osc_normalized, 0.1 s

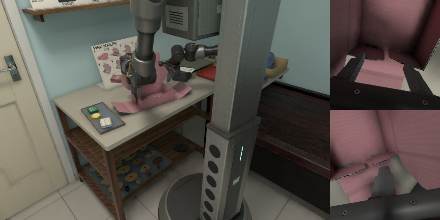R 476 -112 103, 42 1 -91, 90 -11 42, 0. L 482 126 77, 0 0 -100, -100 9 0, 76. Base. Camera -575 685 676, 69 -50 -52, -60 -80 -3

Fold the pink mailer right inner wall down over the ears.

[-0.027, -0.051, 0.032, 0.068, 0.011, -0.188, 1.00, 0.000, 0.000, 0.000, 0.000, 0.000, 0.000, -0.38, 0.000, 0.000, 0.000]
